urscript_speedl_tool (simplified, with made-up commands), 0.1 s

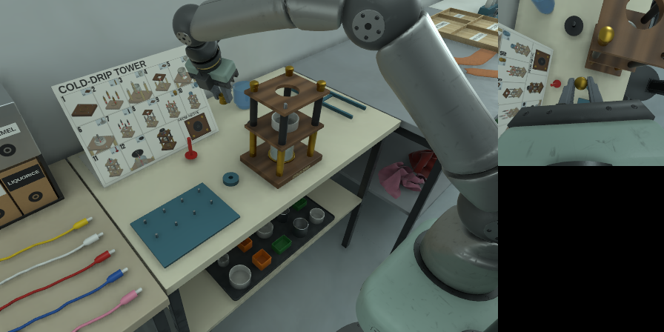R -64 434 761, 21 91 37, 87 0 -49, 24. Base. Camera 690, 0 66 75, 100 -1 0

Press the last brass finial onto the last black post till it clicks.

speedl(in_tool([0.020, 0.072, -0.063, 0.32, 0.00, -0.67]), a=5)
rq_move(226)
set_base([0.000, 0.000, 0.00])
